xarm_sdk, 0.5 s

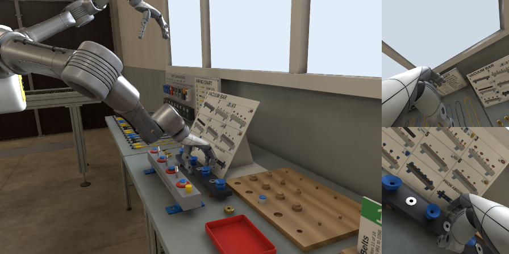R 612 -435 18, 0 0 -100, 98 -20 0, 46, tips 14 20 134, 25 82 135, 7 82 135, -11 83 131. L 674 -30 506, 0 0 -100, -100 0 0, 104, tips 9 10 133, 25 -112 135, 6 -113 135, -11 -113 131. Camera 85 -1242 415, 51 82 -24, 84 -54 -5
right.set_servo_cartesian([612.2, -435.5, 17.8, -179.9, 0.1, 78.7])
right.set_gripper_position(375)
right.move_thumb(13.6, 20.2, 133.7)
right.move_index(25.3, 81.8, 135.3)
right.move_middle(6.5, 82.4, 135.3)
right.move_ring(-11.2, 82.6, 131.3)
left.set_servo_cartesian([674.1, -29.8, 505.6, 179.9, 0.1, -90.0])
left.set_gripper_position(850)
left.move_thumb(8.8, 9.9, 133.1)
left.move_index(24.9, -112.5, 134.8)
left.move_middle(6.5, -112.6, 135.3)
left.move_ring(-11.4, -113.2, 131.3)

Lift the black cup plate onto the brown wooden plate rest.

right.set_servo_cartesian([612.7, -435.4, 13.3, -180.0, 0.2, 78.7])
right.set_gripper_position(254)
right.move_thumb(12.6, 61.1, 119.6)
right.move_index(22.7, 57.5, 129.1)
right.move_middle(6.8, 69.4, 131.8)
right.move_ring(-10.4, 76.7, 129.9)
left.set_servo_cartesian([673.9, -29.5, 505.7, 179.9, 0.1, -90.0])
